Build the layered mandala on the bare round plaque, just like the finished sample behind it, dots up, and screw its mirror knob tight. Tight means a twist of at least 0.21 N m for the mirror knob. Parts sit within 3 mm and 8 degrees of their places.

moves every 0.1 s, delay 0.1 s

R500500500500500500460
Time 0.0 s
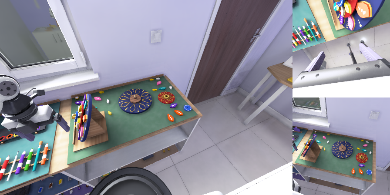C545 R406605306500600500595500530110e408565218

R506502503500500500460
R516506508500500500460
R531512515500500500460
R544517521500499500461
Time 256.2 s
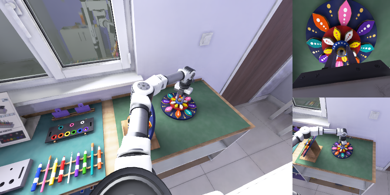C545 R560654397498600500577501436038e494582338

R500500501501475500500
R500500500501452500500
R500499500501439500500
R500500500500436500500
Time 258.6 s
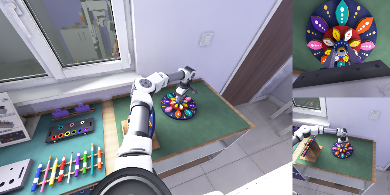C545 R560654397499600500438499421039e494577339

R500500500500435500500
R500499500500440500500
R500500500500460500500
hold
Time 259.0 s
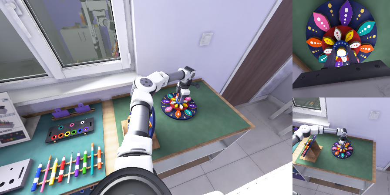C545 R560654397498600499520500402029e495576339

R500500500
R500500500500504500500
R500500500500525500500
R500500500500548500500
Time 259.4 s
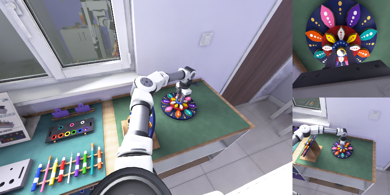C545 R560654397498600500533500406029e495576338

R500500500500561500500
R500500500500564500500
R500500500499564500500
R500500500499564500500
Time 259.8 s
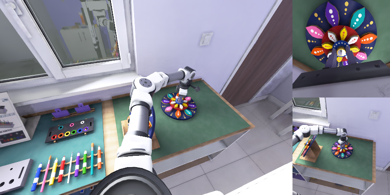C545 R560654397499600500461500408029e494577339

R500500500499564500500
R500500500500565500500
R500500500500565500500
R500500500500565500500
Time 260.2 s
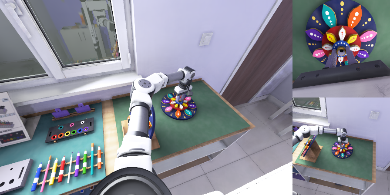C545 R560654397499600500404499471029e494578339

R500500500500564500500
R500500500500564501500
R500500500500564501500
R500500500499565501500
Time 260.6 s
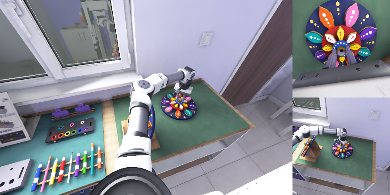C545 R560654397499600500417499556029e493579339

R500500500499565500500
R500500500499565500500
R500500500500564500500
R500500500499564500500
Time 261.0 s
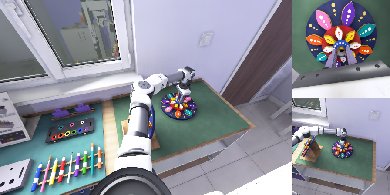C545 R560654397499600500491500600029e494580339

R500500500499564500500
R500500500499565500500
R500500500499565500500
R500500500500565500500
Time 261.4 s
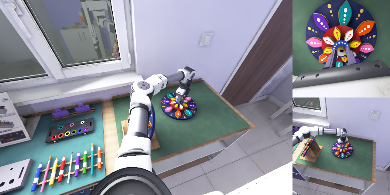C545 R560655397499600500571501570029e493581339

R500500500500564500500
R500500500500564501500
R500500500500564501500
R500500500500561501500
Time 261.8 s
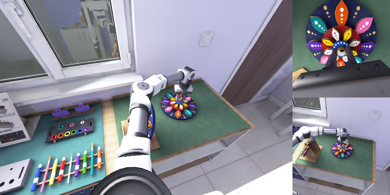C545 R560655397499600500599501489029e493581339

R500500500499540500500
R500500500500517500500
R500500500500503500500
hold
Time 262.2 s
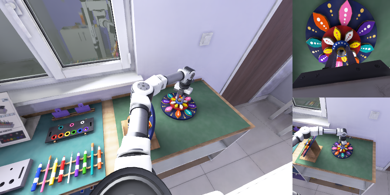C545 R560655397499600500577501437029e493582338

hold
R500500500500500500515
R500501500500500500510
hold
R500501500500496500500
R500501500500475500500
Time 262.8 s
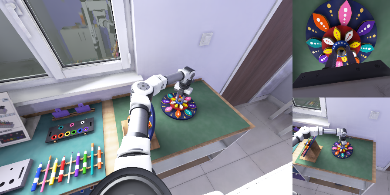C545 R560655397499600500577501437035e493582339

R500500500500452500500
R500499500500439500500
R500499500500436500500
R500500500500436500500
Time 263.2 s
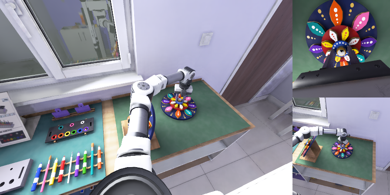C545 R560655397499600500600501495039e493581339

R500500500501436500500
R500500500501436500500
R500500500500435500500
R500500500500435500500
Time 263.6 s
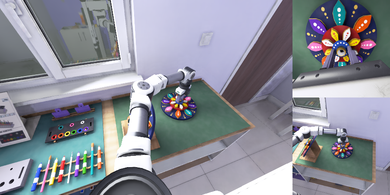C545 R560655397499600500567501574039e493581339

R500500500500435500500
R500500500501436500500
R500500500501436500500
R500500500501436500500
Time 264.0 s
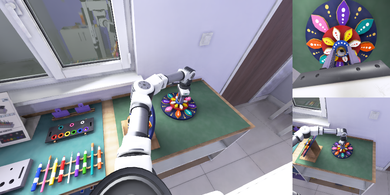C545 R560655397498600500485500599039e494580339

R500500500500436499500
R500500500500436499500
R500500500500435500500
R500500500501435500500
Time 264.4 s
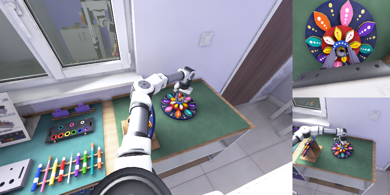C545 R560655397499600500414499551039e494579339

R500500500501436500500
R500500500501436500500
R500499500500436500500
R501499500500435500500
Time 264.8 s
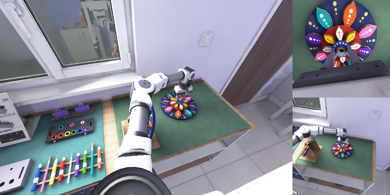C545 R560655397499600500406499465039e494578339

R500500500500435500500
R500501500500436500500
R499500500501436500485
R500500500501436500500
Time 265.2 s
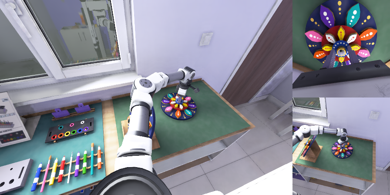C545 R560655397498600500467499405039e495577339

R500500500500439500500
R501500500500460500500
R501500500500483500500
hold
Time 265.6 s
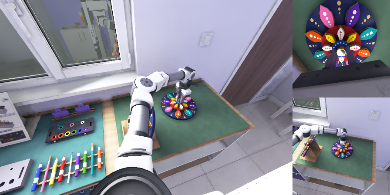C545 R560655397498600500534500406029e495576339

R500500500500504499500
R500500500500525500500
R500500500500548500500
R500500500500562500500
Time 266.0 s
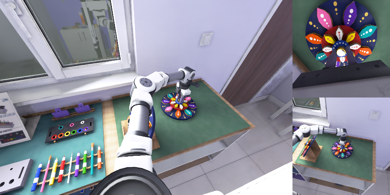C545 R560655397498600500515500401029e494576339

R501500500499564500500
R501500500499564500500
R500500500499564500500
R500500500500565500500
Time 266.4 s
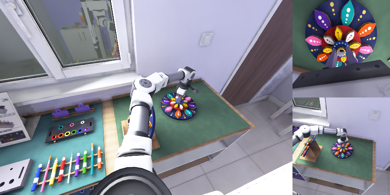C545 R560655397499600500434499425029e494578339

R500500500500565500500
R500500500500565500500
R500500500499564500500
R500500500499564500500
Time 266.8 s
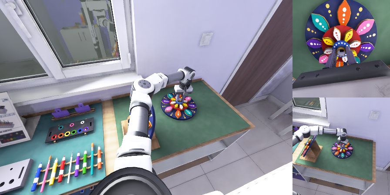C545 R560655397499600500400499504029e494579339

R500500500500564500500
R500500500500565500500
R500500500500565500500
R500500500500564500500
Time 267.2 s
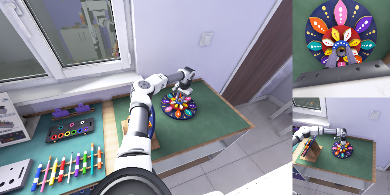C545 R560655397499600500440499580029e494580339

R500500500500564500500
R500500500500564501500
R500500500499565501500
R500500500499565500500
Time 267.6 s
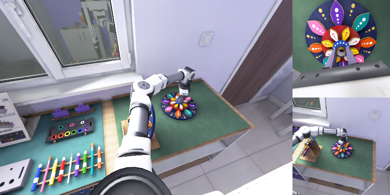C545 R560655397499600500524500597029e493580339

R500500500499565500500
R500499500500564500500
R500499500500564500500
R500499500500564500500
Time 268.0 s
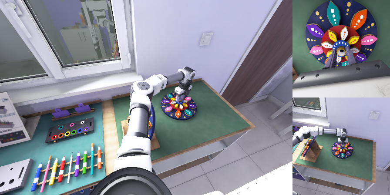C545 R560655397499600500590501543029e493581338

R500499500500565500500
R500499500500565501500
R500499500500561501500
R500499500500540500500
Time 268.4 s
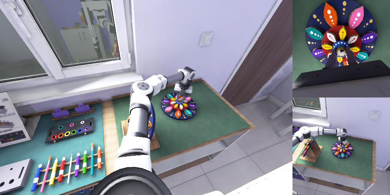C545 R560655397499600500590501457029e493582338

R500499500500517500500
hold
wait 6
R500499500500500500515
R500500500500500500510
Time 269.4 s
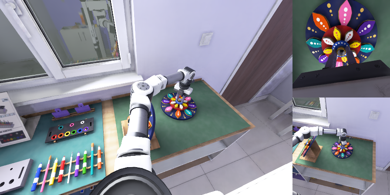C545 R560655397499600500577501436029e493582338

hold
R500500500500496500500
R500500500500475500500
R500500500500452500500
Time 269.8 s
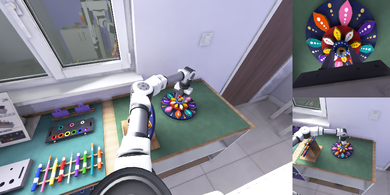C545 R560655397499600500580501440041e493582338

R500500500500439500500
R500500500500436500500
R500500500500436500500
R500499500501435500500
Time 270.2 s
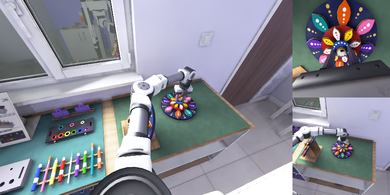C545 R560655397499600500598501518039e494581339

R500499500501435500500
R500500500500436500500
R500500500500436499500
R500500500500436500500
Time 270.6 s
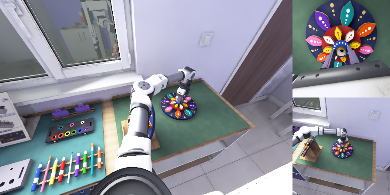C545 R560655397498600500549501587039e494581339

R500500500501435500500
R500500500501435500500
R500500500501436500500
R500500500500436500500
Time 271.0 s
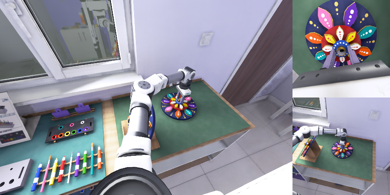C545 R560655397498600500463499593039e494580339

R500500500500436500500
R500500500500435500500
R500500500501436500500
R500500500501436500500
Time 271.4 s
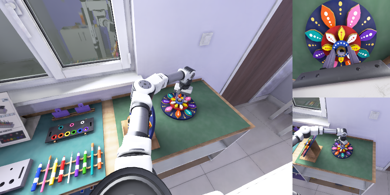C545 R560655397498600499405499530039e494579339

R500500500501436500500
R500500500501435500500
R501500500501435500500
R501499500500436499500
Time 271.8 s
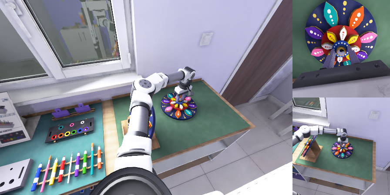C545 R560655397498600500416499445039e494578339

R500500500500436499500
R499500500500436500478
R500500500500435500500
R501500500500439500500
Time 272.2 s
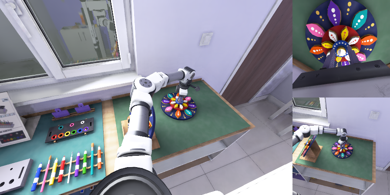C545 R560655397499600500489500401037e494577339

R500500500500460500500
R500500500500483500500
hold
hold
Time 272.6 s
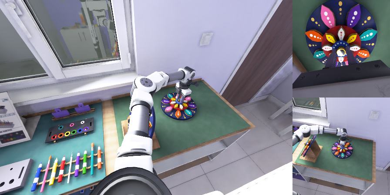C545 R560655397499600500536500407029e495576339

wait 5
R500501500
hold
hold
R500501500500523500500
R500501500500546500500
R500501500500559500500
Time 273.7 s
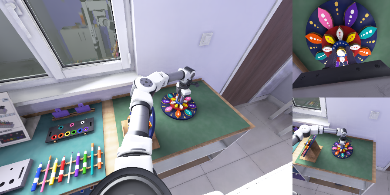C545 R560655397499600500517500401029e495576339

R500501500500559500500
R500501500500560500500
R500501500500560500500
R500501500500560501500
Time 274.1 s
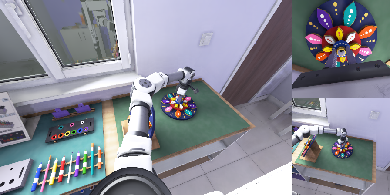C545 R560655397499600500440499420029e494577339

R500501500500559501500
R500501500499560500500
R500501500499560500500
R500501500499560501500
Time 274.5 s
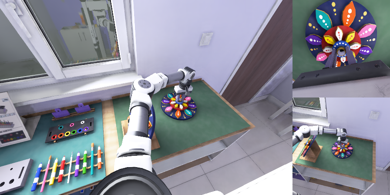C545 R560655397499600500401499490029e494579339

R500501500500559501500
R500501500500560500500
R500501500500560500500
R500501500500560500500
